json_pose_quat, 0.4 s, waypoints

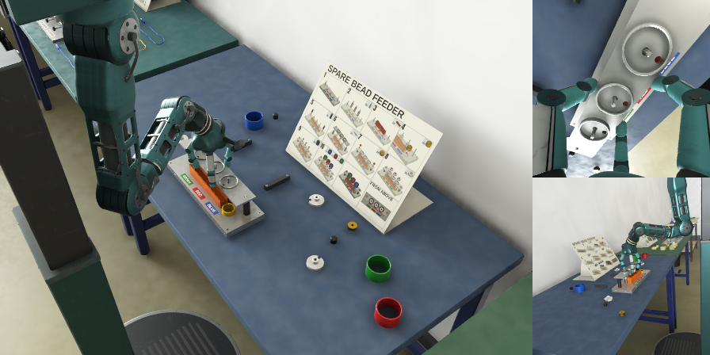R 320 120 86, 1 1 -100, -100 0 -1, 82, tips 0 -45 155, 45 26 153, -45 26 153. Base. Camera -162 -868 1078, 40 61 -69, 82 -57 -1
{"arm": {"position": [0.320, 0.120, 0.086], "rotation": [0.007, -0.708, 0.707, -0.003], "gripper": 0.082, "thumb": [0.000, -0.045, 0.155], "index": [0.045, 0.026, 0.153], "middle": [-0.045, 0.026, 0.153]}, "base": [0.000, 0.000, 0.000]}

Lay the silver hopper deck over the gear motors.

{"arm": {"position": [0.320, 0.120, 0.077], "rotation": [0.008, -0.707, 0.707, -0.004], "gripper": 0.067, "thumb": [0.000, -0.017, 0.148], "index": [0.030, 0.017, 0.151], "middle": [-0.029, 0.016, 0.151]}}
